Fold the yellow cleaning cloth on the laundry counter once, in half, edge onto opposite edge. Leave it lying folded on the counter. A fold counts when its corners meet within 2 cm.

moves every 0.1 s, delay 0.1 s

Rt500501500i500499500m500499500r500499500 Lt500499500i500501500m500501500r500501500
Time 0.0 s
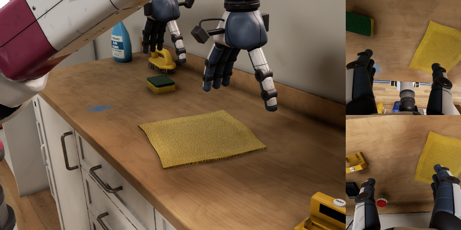C523 R524565426500600500446500584126t500425645i523574647m500574647r477574647e499497351 L488567515500600500554500416126t500576645i523426647m500426647r477426647e418473505

R500500501500499500500t500509500i500491500m500491500r500491500 L500500499500501500500t500491500i500509500m500509500r500509500
R499500502500497500500t500512500i500488500m500488500r500488500 L501500498500504500500t500488500i500512500m500512500r500512500
R498501504500494500500t500511500i500489500m500489500r500489500 L502500497500508500500t500489500i500511500m500511500r500511500
R497501506500491500500t500509499i500490499m500490499r500490499 L503501495500512500500t500491500i500511500m500511500r500511500
R496502508500489501500t500507499i500489499m500489499r500489499 L505502492501516500500t500493500i500511500m500511500r500511500
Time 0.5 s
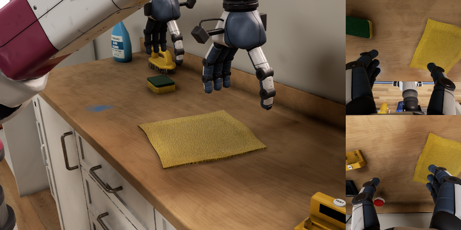C523 R524565427500600500441500581107t500436646i523561647m500561647r477561647e499497352 L489567514500600500547500412108t500564645i523438647m500438647r477438647e418474505

R495503511500487501500t500506500i500489500m500489500r500489500 L506503490501519500500t500494500i500511500m500511500r500511500
R494505513500486501500t500506500i500488500m500488500r500488500 L506505489501520500500t500494500i500511500m500511500r500511500
R493508514501486500500t500507500i500487500m500487500r500487500 L506507488500520499500t500493500i500511500m500511500r500511500
R493509513501486500500t500508500i500488500m500488500r500488500 L506509488500520499500t500492499i500511500m500511500r500511500
R493510512500486501500t500509500i500488500m500488500r500488500 L506510488500520500500t500491499i500511500m500511500r500511500
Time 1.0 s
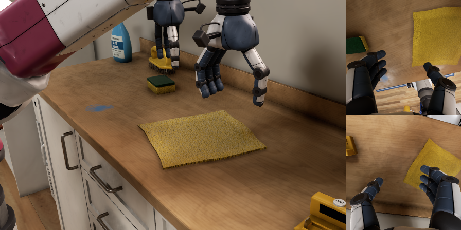C523 R521568433499600500424499564081t500445645i523543647m500543647r477543647e501497356 L492570508501600501514501401083t500556646i523455647m500455647r477455647e420475505

R494512512500486501500t500510499i500488500m500488500r500488500 L506511489501519500500t500490500i500512500m500512500r500512500
R495513511501486501500t500510500i500495500m500495500r500495500 L506512490501519500500t500490500i500511500m500511500r500511500e506508506
R495513510501486501500t500511500i500495500m500495500r500495500 L505513491500520500500t500490500i500505500m500505500r500505500e506509508
R495514510500486501500t500510500 L505512491500520499500t500490500i500504500m500504500r500504500e506508506
R496515509500486500500t500511500 L505513492500519499500t500489500
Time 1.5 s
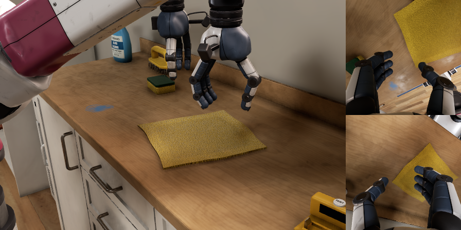C523 R518574439497600500410498543057t500458645i523532647m500532647r477532647e504499362 L495576503502600502477502403057t500543645i523468647m500468647r477468647e424479508

R496515508501486500500t500503500i500497500m500497500r500497500 L504514492501519500500t500498499i500503499m500503499r500503499
R496516507501486501500t500512498i500492499m500492499r500492499 L503515493501520500500t500489497i500507498m500507498r500507498
R496516506500486501500t500502500i500499500m500499500r500499500 L503515494500520500500t500498500i500501500m500501500r500501500
R497516506500486500500t500511498i500496499m500496499r500496499 L503515495500520500500t500490498i500504499m500504499r500504499
R497516506501486500500t500500501i500504500m500504500r500504500 L503515495500520499500t500499501i500497501m500497501r500497501
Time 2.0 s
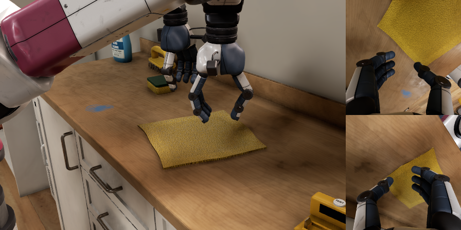C523 R516583443496600499402497518041t500468645i523527646m500527646r477527646e507502367 L497584499503600502444503417042t500533644i523473646m500473646r477473646e428484509

R498517505501486501500 L502515495501519499500
R498517504500486501500 L502516496501519500500
R499516503500486500500t500499500 L501515498501520500500
R499514502500486500500 L501514499500520500500i500499500m500499500r500499500e504511510
R499512501500487501500 L501512498500519500500e503511511
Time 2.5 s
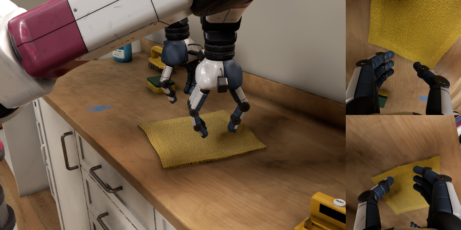C523 R515591445496600499400496492044t500469645i523530646m500530646r477530646e510507371 L498592497504600502418505443044t500532645i523471647m500471647r477471647e431489512

R499511501501488501500 L501510499500517499500
R500510501501490500500 L500508499500515499500
R500507501500492500500 L500506500500512500500
R499505500500494500500 L500505500501508500500
R500503500500496500500 L500504500501505500500
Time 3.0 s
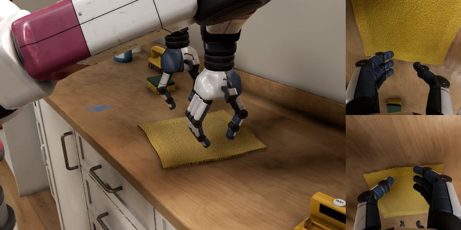C523 R514596446495600498404495473044t500469645i523530646m500530646r477530646e511510372 L498596497505600501406505467044t500532645i523470647m500470647r477470647e432494516

R501502499500498500500 L500501500500503500500
R500500500
hold
hold
R500501500 L500501500
R500506500 L500506500
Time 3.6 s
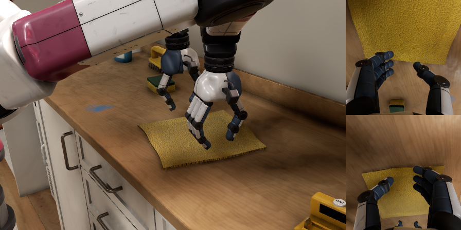C523 R515597446495600498405495471044t500469645i523530646m500530646r477530646e511510373 L498597497505600501405505471044t500532645i523470647m500470647r477470647e432494516

R500511500 L500511500
R500514500 L500515500
R500515500 L500515499
R500514500 L500514499
R500511500 L500511500
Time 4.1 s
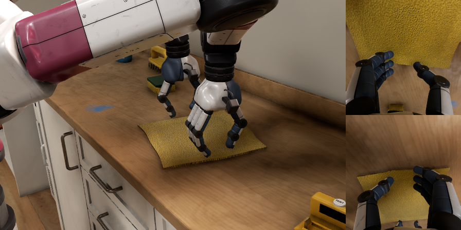C523 R515602446495600498405495471044t500469645i523530646m500530646r477530646e512513374 L498603497505600501405505471044t500532645i523470647m500470647r477470647e434497516

R500508500 L500508500
R500505500 L500504500
Rt500499500 L500504500
hold
hold
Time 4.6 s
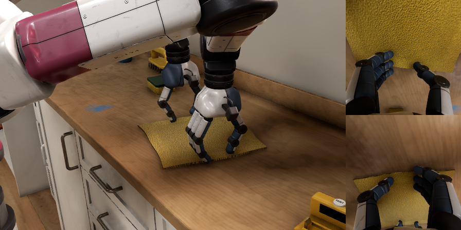C523 R515605446496600499404496471044t500469644i523530646m500530646r477530646e513514375 L498605497505600501405505471044t500532645i523470647m500470647r477470647e436499515

Rt500508500i500492500m500492500r500492500 L501503501t500492500i500509500m500509500r500509500
R501502500t500511500i500489500m500489500r500489500 L501502501t500489500i500512500m500512500r500512500
Ri500489500m500489500r500489500 Lt500489500i500512500m500512500r500512500
R501502500499500502500t500511500i500489500m500489500r500489500 L501502501501500499500t500489501i500513500m500513500r500513500
Rt500511500i500490500m500489500r500489500 L500502500501500498500t500489501i500506500m500506500r500506500
R500502500499500502500t500503500i500498500m500498500r500498500 Lt500490501i500506500m500506500r500506500
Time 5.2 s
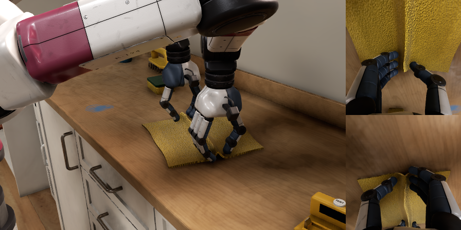C523 R515605446495600499404495471024t500478644i523519646m500519646r477519646e513514375 L498605497505600501405505471023t500522645i523482647m500482647r477483647e436499515

Rt500514495i500493498m500493498r500493498 Lt500494500i500505500m500504500
R500503500499500502500t500523489i500487495m500487495r500487495 L501503501501500499500t500495498i500504499m500504499r500504499
R500502500499499502500t500525487i500485494m500486494r500486494 L501503501501500498500t500486494i500509497m500509497r500509497
R501501500499499502500t500519491i500489496m500488496r500489496 L500503500501500497500t500481490i500511495m500512495r500512495
R501501500499500503500r500492497 L499502500t500486494i500508497m500508497r500508497
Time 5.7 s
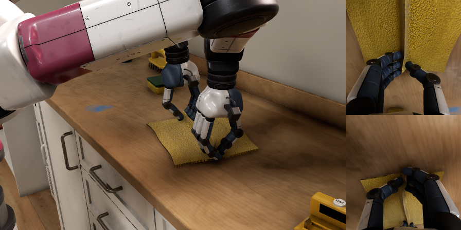C523 R515606446492600497405492470002t500492641i523504643m500512645r477507643e513515375 L498605497508600502405508470005t500512644i523489646m500489646r477490646e435497515

Rt500515492i500498500r500494498 L499501500501500498500t500491496i500504498r500502499
R500501499500500502500t500513493i500500501r500494498 L499501501501500498500t500494498i500502500m500506499r500498501
Rt500511495i500501502m500488497r500495499 L499501501t500496499i500501500m500505499
Rt500509496i500502501m500489497r500496499 Lt500498499m500504499r500497502
R501500500t500507497i500503502m500490498r500497500 Lt500499500i500501500m500504499
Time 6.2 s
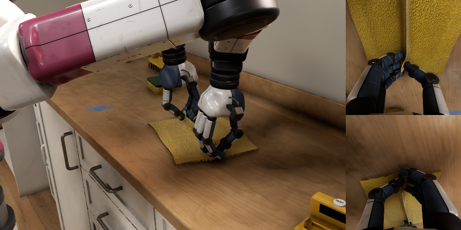C523 R515606446489599497405488470001t500494641i523500642m500513646r477506644e513516376 L498605497512599503405512470003t500509643i523492646m500489646r477496644e435496513

R501496500t500505498m500491498r500498500 L500497500t500499500
R500492500t500503499i500504502m500492498r500499500 L500493500t500501500i500500501m500503499r500498501
R500490500t500502500m500493498r500499500 L500490501t500501500r500498501e495496505
R500490500t500501500i500504501m500494498r500501500 L499490501m500503500
R500494500t500499501i500503502m500495499r500501501 L500494500m500502500
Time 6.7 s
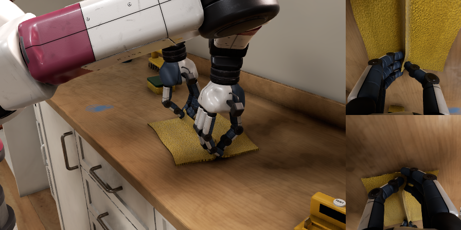C523 R515603446489599497405488470003t500492643i523504644m500513647r477506645e513514375 L498603497511599504405512470004t500511644i523491647m500489647r477493646e433494514

Rt500499501i500503502r500501501
Rt500498501r500501501 L500500500i500500499r500499500
R500500500 Lt500500501
hold
hold
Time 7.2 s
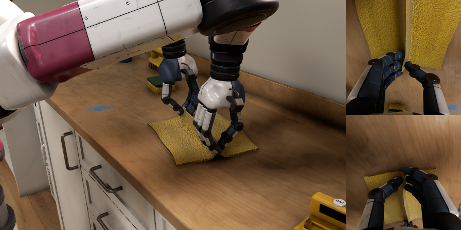C523 R515601446489599497405488470004t500490644i523507646m500511647r477508646e513514375 L498601497511599504405512470005t500512644i523491646m500489647r477492646e433494515

Rt500499500m500497499 Le499502505
Le497508514
Ri500501500 Le498512519
Le498515521
R501498500e501502499 L501498500e496512518
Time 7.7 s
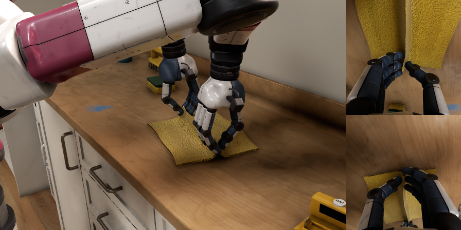C523 R515601446489599497405488470004t500488644i523507646m500510647r477508646e513513375 L498601497511599504405512470005t500512645i523491646m500490647r477492646e432496519

R500495500500500499500 L500495500
R500489500500500497500 L500489500
R501481500501500495500 L502481500
R501475500502500494500 L502475501
R504471501502500493500 L505471502
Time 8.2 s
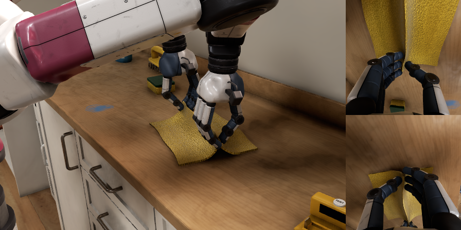C523 R515597446493600498405492470004t500488644i523508646m500510647r477508646e512511373 L499597497511599504405512470005t500512645i523491646m500490647r477492646e430497524

R507469502502500493500 L509469503500500501500
R510469504503500493500 L511469503e498498502
R514472505502500493500 L515473505e501502500
R519475506502500493500 L520476507499500501500
R521483507501500495500t500501500 L522483507
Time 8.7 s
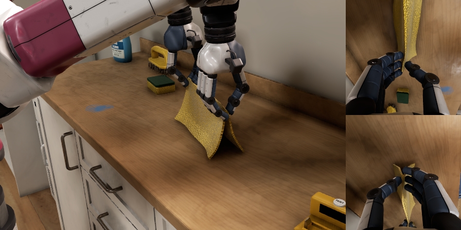C523 R520581447506600502405506470004t500488644i523508646m500510647r477508646e508503370 L503581498511599503405511470005t500512645i523491646m500490647r477492646e428494524

R521491506 L521492506
R508502502501500498500 L508502502501500498500
R489511497502500495500 L489511497502500495500
R475517492502500493500 L476516493503500493500
R472519491502500494500 L472519491502500493500
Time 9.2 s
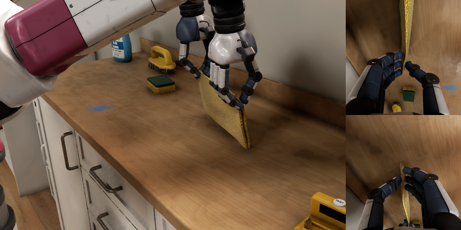C523 R525578449513599504405514471004t500488645i523508646m500510647r477508646e507502370 L509579500512599504405513470005t500512645i523491646m500490647r477492646e430495522

R475521492502500495500 L474521492501500495500
R476523492502500496500e502505497 L476523492501500496500e492490499
R476523492501500496500e503506500 L476522492502500495500e494490496
R476523492501500495500 L475522492502500495500e496489491
R477521493502500495500 L477521493501501496500e499488484
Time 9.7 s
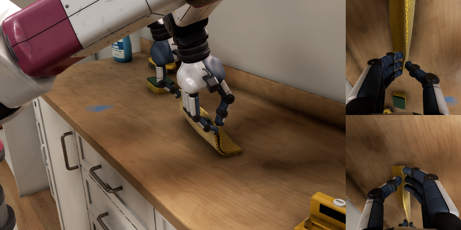C523 R512590445523597507407524471004t500488645i523508646m500510647r477508646e508503368 L496589496523597507407524471005t500512645i523491646m500490647r477492646e424488522

R478520493502500496500 L479521493501500496500e501488480
R481518493501500497500 L482517494501500496500e502492483
R483516494501500497500 L483515494501500497500e503495485
R487512496 L487512496501500498500e503495484
R490509497501500498500 L489510497501500498500e503495483
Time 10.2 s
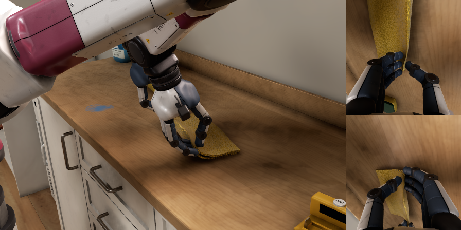C523 R501600442530595510409532472004t500488645i523508646m500510647r477508646e509505372 L485599493530595509409532472005t500512645i523491646m500490647r477492646e424482513

R492506497 L492507497
R494504498 L494504498
hold
R500501500 L499501500500500500500
R500501500
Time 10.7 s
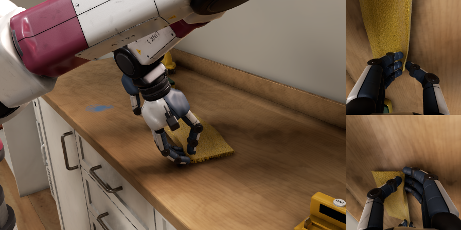C523 R497603441532594510410534472004t500488645i523508646m500510647r477508646e510507374 L481603492532594510410534472005t500512645i523491646m500490647r477492646e425481508

hold
R500500500
R500500500500500499500t500498501i500504501m500502500r500504501 Lt500503500i500497501m500498500r500497501
R499500500t500487501i500515502m500514501r500515501 L499500499t500513501i500486502m500487501r500485502
R498500499t500476500i500521501m500525500r500526500 L498500499t500524500i500481501m500482500r500479501
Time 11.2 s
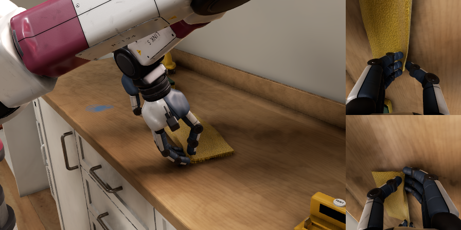C523 R497603441533594510410534472005t500487645i523508646m500510647r477509647e510507374 L481603492532594510410534472006t500513645i523490646m500489647r477492646e425481508

R497500499t500475500i500525500m500521500r500521500 L497500499t500525500i500477500m500477500r500475500
R498497499i500519499m500518499r500518499 L498498499t500518499i500481499m500482499r500481499
R498494499t500490499 L498494500m500488499
R499486499 L498487500
R500478499 L496479499
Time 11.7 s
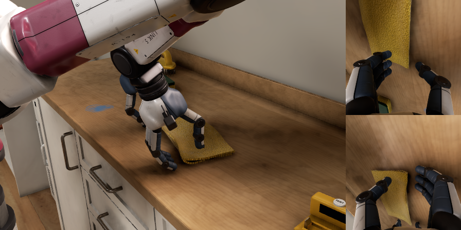C523 R496602440533594510410535472056t500462645i523536647m500536647r477535647e510506374 L480602491532594510410534472056t500538645i523464647m500465647r477464647e424480507

R505470495 L495470500
R511464490 L494463503
R519465481 L493459509
R525471472 L491459516500500500500e463490530
R524481471 L491467518e467494528
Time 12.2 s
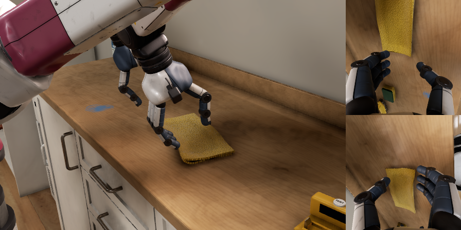C523 R501586436533594511410535472060t500461645i523538647m500538647r477538646e504499360 L477585493533594510410534472060t500539645i523462647m500462647r477462647e411472514

R517489478 L493480517e477498521
R510496486 L497491513
L499497506
R501500499
hold
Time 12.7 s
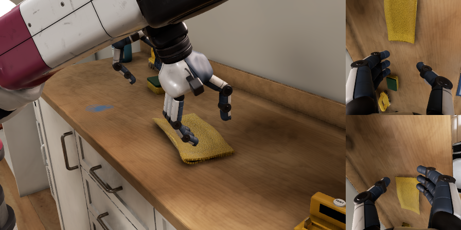C523 R508580426533594511410534472060t500460645i523538647m500538647r477538646e499504343 L474575500533594510410534472060t500539645i523462647m500462647r477462647e401471524

hold
hold
hold
hold
hold
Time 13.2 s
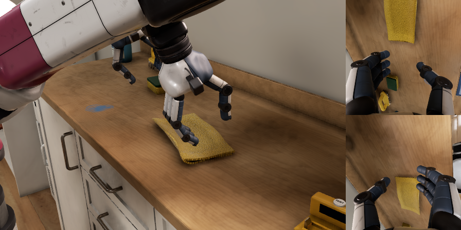C523 R508580426533594510410535472060t500460645i523538647m500538647r477538646e499504344 L474575500533594510410534472060t500539645i523462647m500462647r477462647e401471524

hold
hold
hold
hold
hold
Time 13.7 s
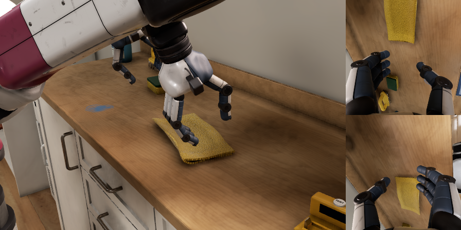C523 R508580426533594510410535472060t500460645i523538647m500538647r477538646e499504344 L474575500533594510410534472060t500539645i523462647m500462647r477462647e401471524

done
